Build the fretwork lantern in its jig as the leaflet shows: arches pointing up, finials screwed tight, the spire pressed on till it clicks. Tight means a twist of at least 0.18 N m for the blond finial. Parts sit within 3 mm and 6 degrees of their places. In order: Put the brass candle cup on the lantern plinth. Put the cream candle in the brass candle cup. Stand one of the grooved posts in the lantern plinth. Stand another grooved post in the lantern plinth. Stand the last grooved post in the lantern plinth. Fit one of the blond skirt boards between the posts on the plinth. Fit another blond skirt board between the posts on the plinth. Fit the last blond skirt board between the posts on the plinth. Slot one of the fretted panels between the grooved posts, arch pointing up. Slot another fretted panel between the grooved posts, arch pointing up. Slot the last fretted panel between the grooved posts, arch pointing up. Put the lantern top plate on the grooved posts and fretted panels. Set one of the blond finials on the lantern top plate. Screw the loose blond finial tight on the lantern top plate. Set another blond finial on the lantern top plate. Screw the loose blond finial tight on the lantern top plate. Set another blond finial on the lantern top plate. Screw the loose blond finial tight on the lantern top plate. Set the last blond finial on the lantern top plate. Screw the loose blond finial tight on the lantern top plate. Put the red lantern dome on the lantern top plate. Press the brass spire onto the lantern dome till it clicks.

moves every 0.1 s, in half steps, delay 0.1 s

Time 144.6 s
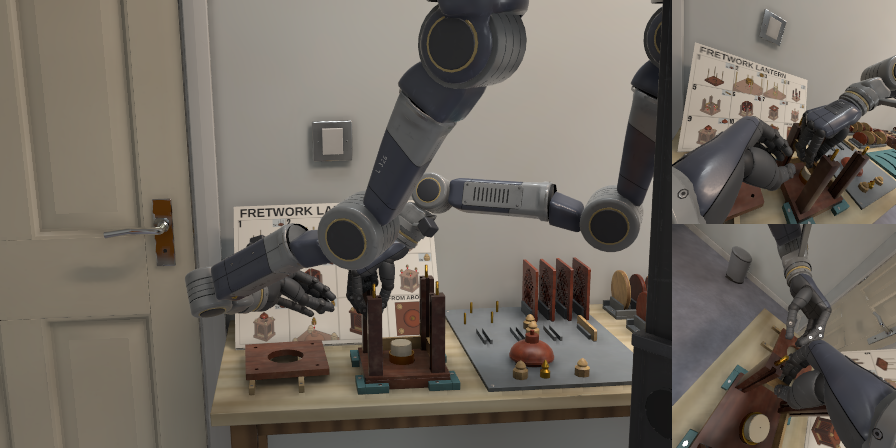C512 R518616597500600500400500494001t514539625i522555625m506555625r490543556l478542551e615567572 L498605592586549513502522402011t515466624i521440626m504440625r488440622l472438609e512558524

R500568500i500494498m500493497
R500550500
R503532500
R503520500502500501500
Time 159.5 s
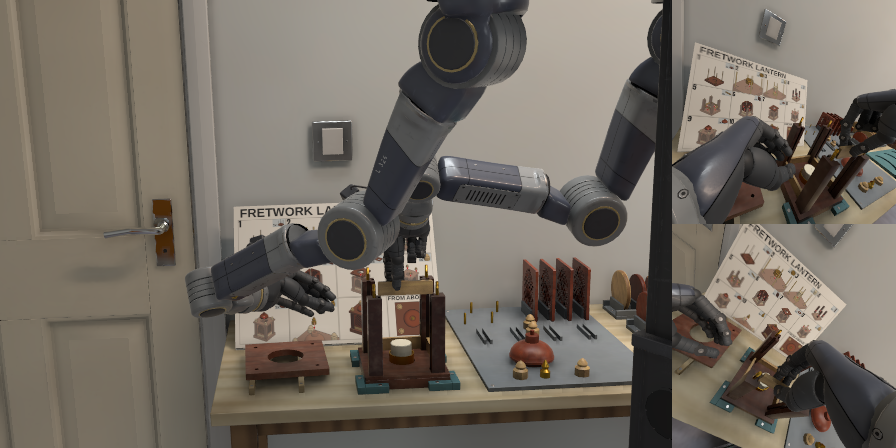C512 R528596589497600502495497600001t515538624i524554626m506554625r490543556l478542551e607564573 L498605592586549513502522402011t515466624i521440626m504440625r488440622l472438609e512558524

R503508500
R501508498
R501510498
hold
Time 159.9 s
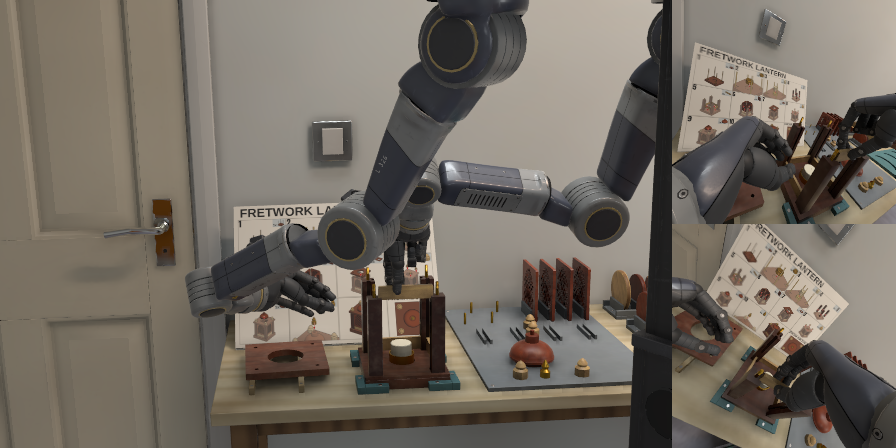C512 R528598589497600502495497600001t515538624i524554626m506554625r490543556l478542551e607564573 L498605592586549513502522402011t515466624i521440626m504440625r488440622l472438609e512558524

R504502498
hold
hold
hold
R503516500t502515495
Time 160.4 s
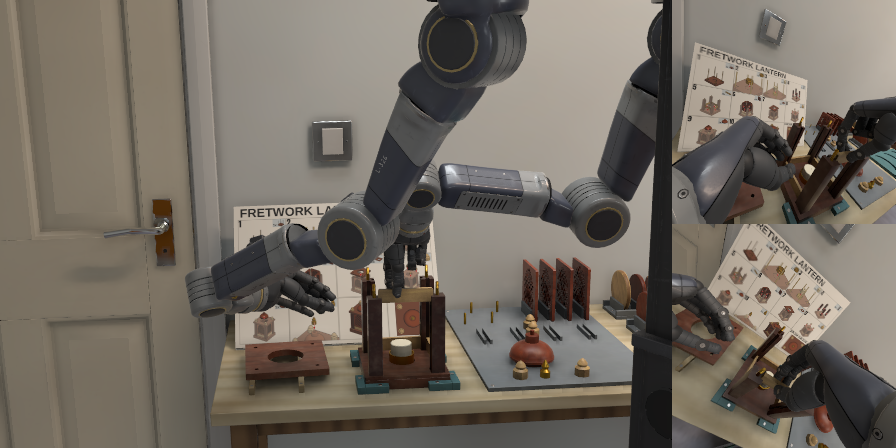C512 R528599589497600502495497600001t515538624i524554626m506554625r490543556l478542551e608564573 L498605592586549513502522402011t515466624i521440626m504440625r488440622l472438609e512558524

R503534500498500499500
R504544498497500497500t502514495i498492497
R504548498497500497500m500493497
R504560498t502513495m500494497
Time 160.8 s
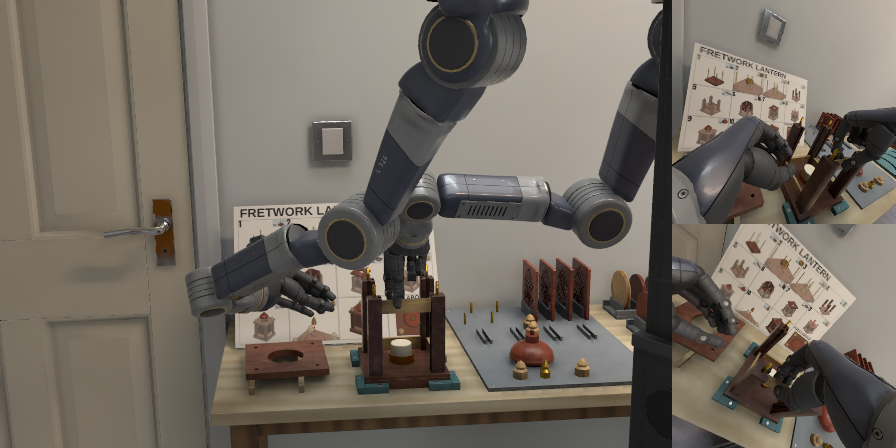C512 R528606589499600501495499600001t515538624i524554626m506554625r490543556l478542551e608565572 L498605592586549513502522402011t515466624i521440626m504440625r488440622l472438609e512558524

R503572500
R503576497
R503574497
R501560498
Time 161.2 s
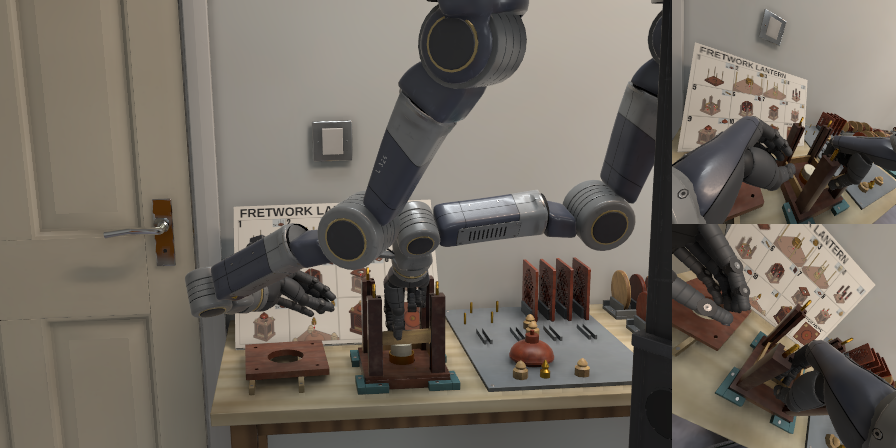C512 R528622589500600501495499600001t515538624i524554626m506554625r490543556l478542551e608565570 L498605592586549513502522402011t515466624i521440626m504440625r488440622l472438609e512558524

R501542498
R501526498
R503518500
hold
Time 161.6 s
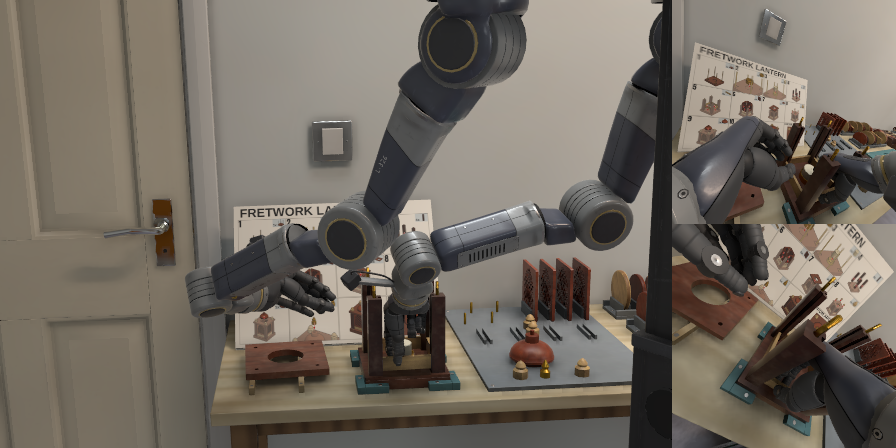C512 R528631589499600501495499600001t515538624i524554626m506554625r490543556l478542551e607565570 L498605592586549513502522402011t515466624i521440626m504440625r488440622l472438609e512558524

R503502500
hold
hold
R503500500
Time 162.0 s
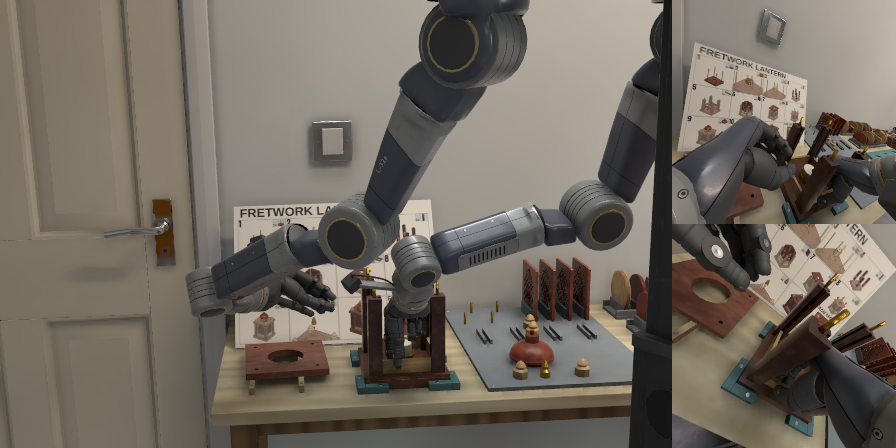C512 R528631589499600501495499600001t515538624i524554626m506554625r490543556l478542551e607565570 L498605592586549513502522402011t515466624i521440626m504440625r488440622l472438609e512558524

hold
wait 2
Rt501511497i499494498m500495498
Rt500504499i500497499m500498499
Rt500499500i500501500m500501500
